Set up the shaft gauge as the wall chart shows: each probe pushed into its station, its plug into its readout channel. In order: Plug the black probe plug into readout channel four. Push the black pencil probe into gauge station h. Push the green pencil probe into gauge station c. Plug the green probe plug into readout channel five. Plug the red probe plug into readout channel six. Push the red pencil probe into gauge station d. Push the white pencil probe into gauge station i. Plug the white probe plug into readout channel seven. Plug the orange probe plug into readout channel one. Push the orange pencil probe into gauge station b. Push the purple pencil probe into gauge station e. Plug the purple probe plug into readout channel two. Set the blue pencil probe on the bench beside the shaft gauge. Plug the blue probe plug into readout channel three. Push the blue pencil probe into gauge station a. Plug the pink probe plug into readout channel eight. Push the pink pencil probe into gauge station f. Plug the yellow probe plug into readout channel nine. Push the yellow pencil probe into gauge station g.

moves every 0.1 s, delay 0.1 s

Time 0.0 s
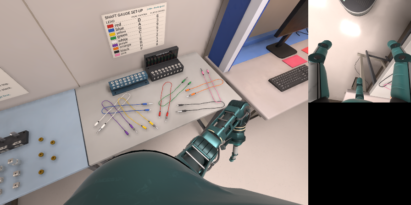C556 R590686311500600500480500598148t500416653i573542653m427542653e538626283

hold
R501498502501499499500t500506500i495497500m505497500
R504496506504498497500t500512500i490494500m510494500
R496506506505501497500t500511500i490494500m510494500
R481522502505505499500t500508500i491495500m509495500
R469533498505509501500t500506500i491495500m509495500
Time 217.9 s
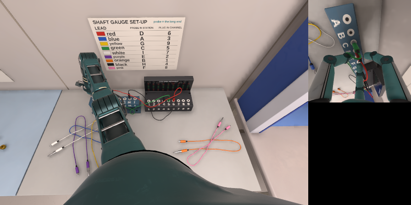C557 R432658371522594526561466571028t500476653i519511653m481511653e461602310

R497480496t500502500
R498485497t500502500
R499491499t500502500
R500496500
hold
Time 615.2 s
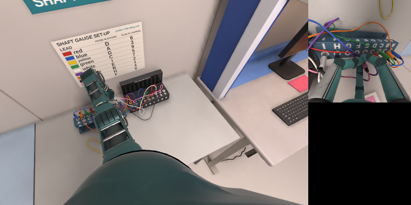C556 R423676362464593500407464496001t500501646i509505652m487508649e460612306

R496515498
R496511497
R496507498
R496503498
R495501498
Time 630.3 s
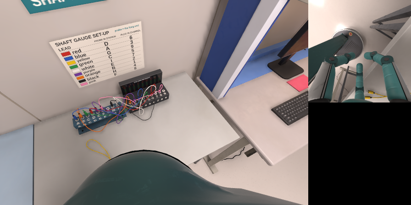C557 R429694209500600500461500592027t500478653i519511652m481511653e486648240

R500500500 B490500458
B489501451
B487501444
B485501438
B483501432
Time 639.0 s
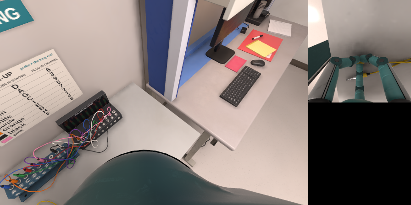C556 R428704212500600500462500593005t500494648i507504649m485509651e486648241

hold
R501493500
R500485500500501500500
R496483499500505500500
R492487499500510500500
R488493497500516500500
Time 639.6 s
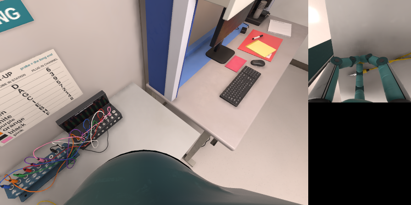C556 R427699211500600500467500595005t500494648i507504649m484509652e486648241

R484498495500520500500
R482500493500522500500
R482500492500522500500
R482500490500522501500
R482500489500523501500
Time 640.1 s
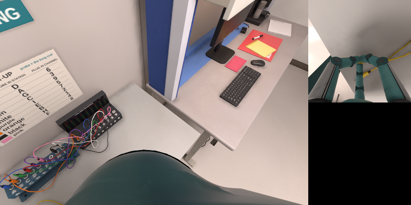C556 R419698208501600500506500600005t500494648i507504649m484509652e483647240

R483500487499523501500
R482500485499522501500
R481500482500522500500
R481500481500522500500
R484499484500518501500
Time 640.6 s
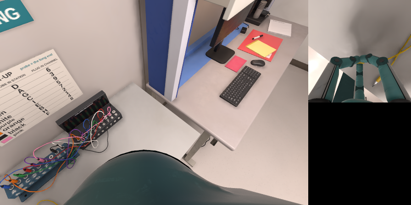C557 R408698200501600500547500588005t500494648i507504649m484509652e477646236

R490500489500512501500
R496504500500506501500
R501508510
R503510515
R502509514
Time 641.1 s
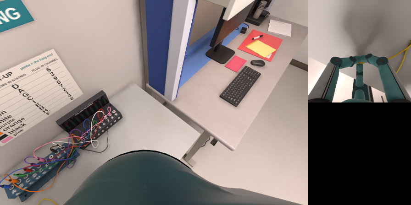C556 R405700199500600500560500580005t500494648i507504649m484509652e478646236

R501509511
R501508507
hold
R500501501
hold
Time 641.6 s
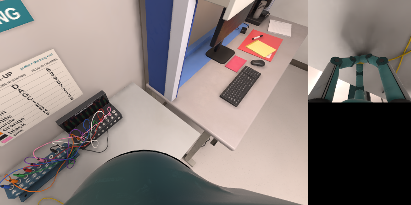C556 R406704203500600500560500580005t500494648i507504649m484509652e479646238

hold
Rt500513492i480488484m529483480
Rt500507496i486492490m522487486
Rt500494502i500500499m508495496
Rt500485504i511506503m498501500
Rt500484505i513507504m496502501
Rt500486504i513507504
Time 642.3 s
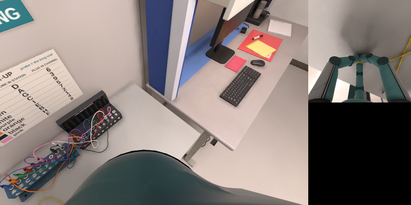C556 R405704203500600500560500580011t500488649i510506649m484509652e479646238

Rt500495501i506503502
Rt500500499i501501500
Rt500502500i499499500
hold
Rt500501500
hold
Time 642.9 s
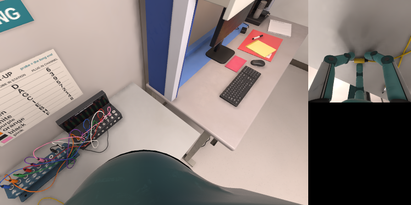C556 R405704203500600500560500580028t500478653i520511653m481511653e479646238

hold
R500490500499500500500t500499500
R501481501497499500500
R501482503493496501500
R501487505489493503500
R501490507486491504500
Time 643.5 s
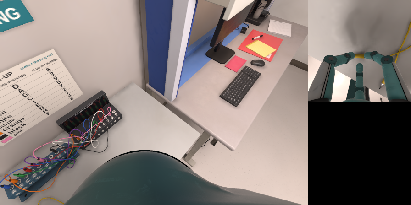C556 R406697204498599490555510583029t500477653i520511653m481511653e481647240

R502493509485491505500i501500500
R502495511485491505500
R503496511485491505500
R503495510485491506500
R504495510484491506500
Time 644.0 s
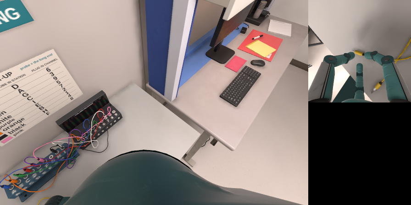C556 R407693208492592461538539584029t500477653i520512653m481511653e484647244

R504496510484492506500
R504497511485492506500
R505496510485492506500
R506495508485492506500
R506495506487493506500
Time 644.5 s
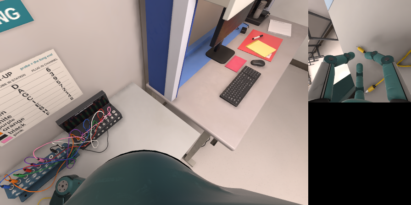C557 R410690213490575435519566573029t500477653i520512653m481511653e482647247

R505497505489494506500
R504503503491496504500
R502509502494498503500
R501510501
R500508501
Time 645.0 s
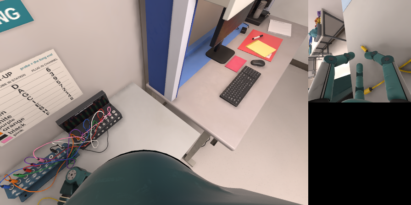C557 R411692214489564424509577563029t500477653i520512653m481511653e478646249

R500505500
hold
hold
hold
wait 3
R497505491
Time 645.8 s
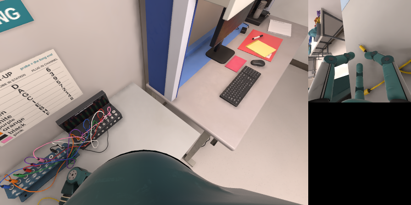C556 R411693214489564424509576564029t500477653i520512653m481511653e478646250

R493511483499499500500
R491513479
R491513480
R494513486
R498512493
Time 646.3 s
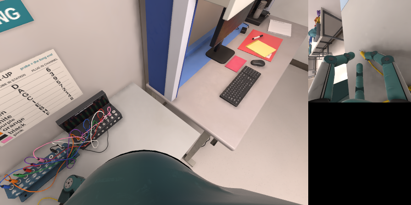C556 R408698206490564424509577563029t500477653i520512653m481511653e473645249

R500511497
R500509499
R500505500
Rm498501500
hold
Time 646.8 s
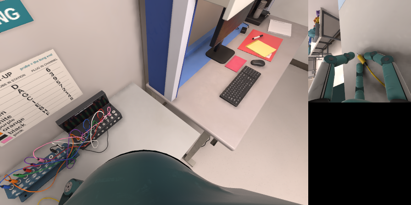C557 R407703204489563423508577563027t500477653i519511652m482511652e468643249

Ri502501501
Rm497502501
Ri503502501
Rm496502502
Ri504502501
Rm495503502
Ri505503502
Rt500503500i501501502m499501502
Rt500509500i495497501m505497501
Rt500512500i491495501m509495501
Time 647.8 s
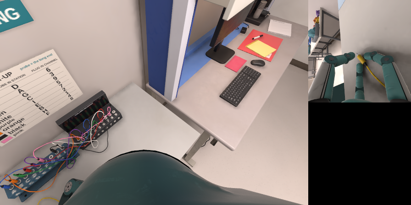C557 R407703204490564424508577563023t500480653i517510652m483510652e468644249

Rt500503499i497498499m503498499
Rt500506497i492495496m508495496
Rt500509495i487492492m513492492
Rt500512494i484491490m516491490
hold
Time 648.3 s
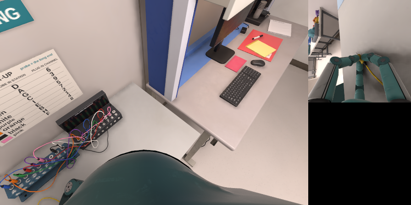C556 R407703204490564424509577563005t500495648i512507651m488507651e469644249

Rt500503498
Ri485491491m515491491
Rt500501500
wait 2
R500496500
R500491500
R500488500
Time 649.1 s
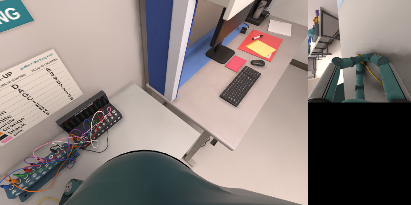C556 R407702204490564424509577563003t500496647i512507651m489507651e470644248

R501487500
R501483500
R500480500
R500482500
R500486500
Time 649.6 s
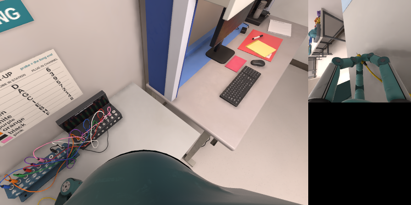C556 R407693204490564424509577563003t500496647i512507651m489507651e475646247

R500491500i484492490m516492490
R500494500i484492490m516492490
Ri484492490m516492490
Ri484492490m516492490
Ri484492490m516492490
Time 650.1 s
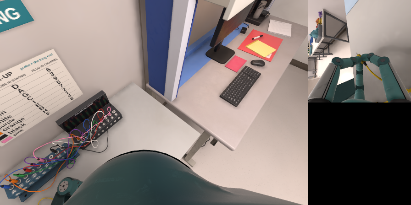C556 R407690204490564424509577563003t500496647i511507651m489507651e476646247

Ri484492490m516492490
Ri484492490m516492490
Ri484492490m516492490
R499498500i484492490m516492490
R499491500i484492490m516492490
R499483500i484492490m516492490
R498474501i484492490m516492490
R496467502499500500500i484492490m516492490
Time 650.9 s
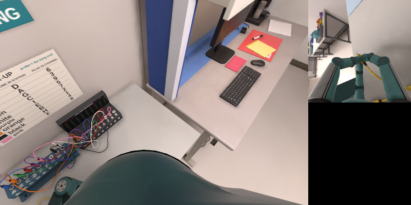C556 R407683204490564424509577563003t500496647i511507651m489507651e478646247

R493462503497499501500t500500499i484493490m516492490
R491459504496499501500i484493490m516493490
R490458505496499501500i484493491m516493491
R490458506496498501500i484493491m516493491
R492458506496498502500t500501500i484493491m516493491
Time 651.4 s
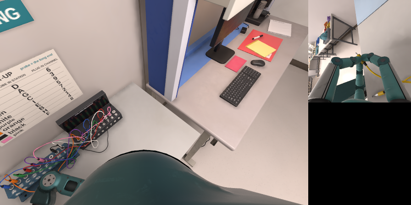C556 R402661206490559420506581559004t500496646i511507651m489507651e473645249

R493458507496498502500
R494458508496497502500
R495458508496497502500
R495457508496497502500t500501499
R496458509497497501500
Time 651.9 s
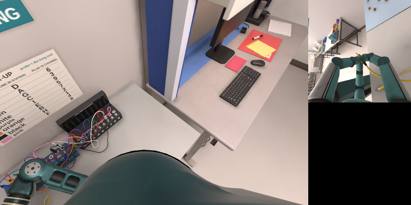C556 R399637210492553416500585553003t500496647i511507651m489507651e464642252

R497458509497497501500
R497458508497497502500
R496457508497497502500
R496457508497497501500
R496458508496498501500
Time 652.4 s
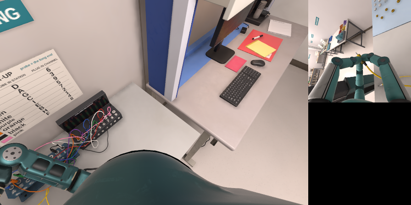C556 R397614215496549413495587549003t500496646i511507651m489507651e453635257

R497459508496498501500
R497458508496498501500
R497457508496498501500
R497457508497498501500
R497458508497498501500
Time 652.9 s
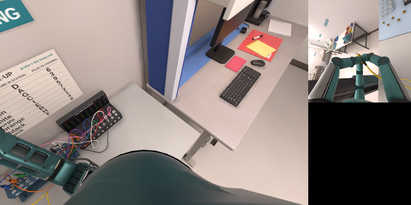C556 R395590220498543410492590543003t500496646i511507651m489507651e441625263

R498458508496498501500
R498458508496498501500
R499458508497498501500
R500457507497499501500
R500457507497499501500
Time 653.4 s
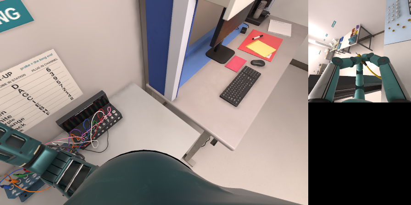C556 R394567224501538407489592537003t500496646i511507651m489507651e432612269

R500457508497498501500
R500458508497498501500
R501458507497498501500
R502458507497499501500
R502457507497499501500
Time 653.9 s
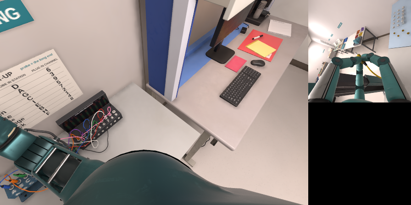C556 R395544228503533406486594532003t500496646i511507651m489507651e424596274

R502457507497499501500
R502457507496499501500
R503457506496499501500t500501500
R503458506497499501500
R504462505497499501500
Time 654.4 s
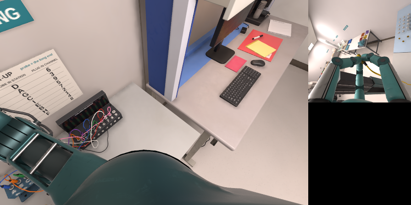C556 R396520232505528404484595526003t500496647i511507651m489507651e420578278

R504467504
R503474503498500500500
R503480503498500500500
R502487502
R501492501
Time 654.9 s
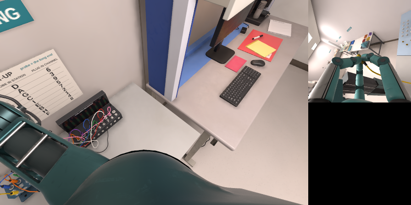C556 R398507233506524403483596523003t500496647i511507651m489507651e419568280

hold
R500499500
Ri485492491
Ri485492491m516492491
Ri485492491m516492491
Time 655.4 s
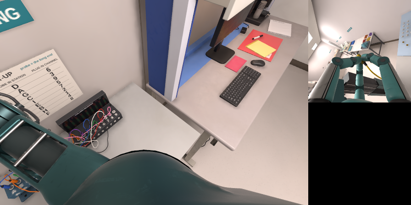C556 R398506233506524403483596523003t500496647i511507651m488507651e419567280

Ri485492491m516492490
Ri485492491m516492490
Ri484492491m516492490
Ri484492491m516492491
Ri484492491m516492491
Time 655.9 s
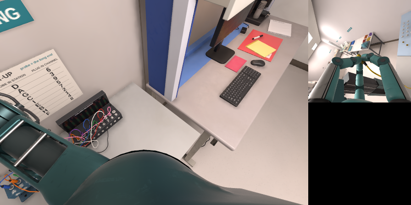C556 R398506233505524403483596523003t500497647i511507651m489507651e419567280

Ri484492491m516492491
Ri484492491m516492490
Ri484492491m516492490
Ri484492491m516492490
Ri484492490m516492490
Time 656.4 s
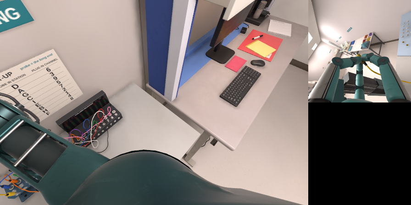C556 R398506233506524403483596523003t500496647i511507651m488507651e419567280

R501503502i484492490m516492490
R500511506499499499500i484492490m516492490
R500519509i484493491m516492490
R499523510499499498500i484493491m516492490
R499525511498499498500i484493491m516492490
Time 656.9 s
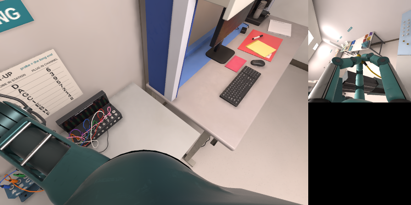C556 R397513237507523403485596522003t500496647i511507651m488507651e421574281

R499527511498499498500i484493490m516492490
R500528511499498498500i484493490m516492490
R501529511499498497500i484493491m516492490
R502534514498499497500t500501499i484493491m516492490
R504542518497499496500i484493491m516492490
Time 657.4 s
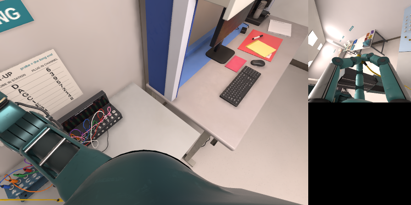C556 R398529243510519402489598518003t500497647i511507651m488507651e425588283

R507546522497498495500i484493491m516492490
R511547524497498495500i484493491m516492491
R516545526497498495500i484493491m516492491
R520542527497498495500i484493491m516492491
R523540529497498494500i484493491m516492490
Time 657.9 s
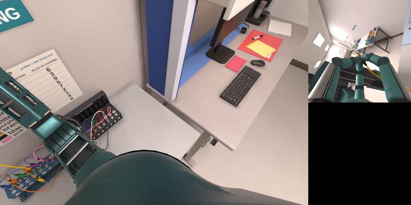C556 R405554256514511402498599511003t500497646i511507651m488507651e437608286

R525538530497498494500i484493491m516492490
R527535530497498494500i484493491m516492490
R529534531497498494500i484493491m516492490
R530534530497498494500i484493491m516492490
R531534529497499493500i484493491m516492490
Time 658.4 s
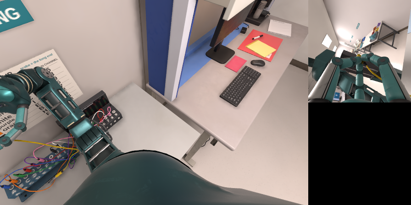C557 R420573273517502402509599504003t500497646i511507651m488507651e452620289

R530532527497499494500i484493491m516492490
R527529523497499495500i484493491m516492490
R522525518498499495500i484493491m516493490
R517520514499499496500i484493491m516493490
R512514510499499497500i484493491m516493491
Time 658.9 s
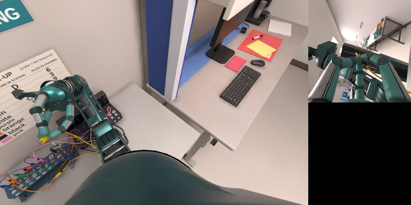C557 R433588285518495402519598499003t500497646i511507651m489507651e463626290

R508509506499499498500i484493491m516493491
R505505504i484493491m516493491
Ri484493491m516493490
Ri484493491m516493490
Ri484493491m516493490
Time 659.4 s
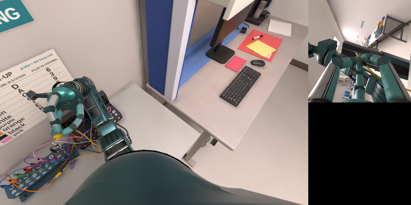C557 R436591287519494402521598498003t500497646i511507651m489507651e465627290

Ri484493491m516493491
Ri484493491m516493491
Ri484493491m516493491
Ri484493491m517493490
Ri484494491m517493490
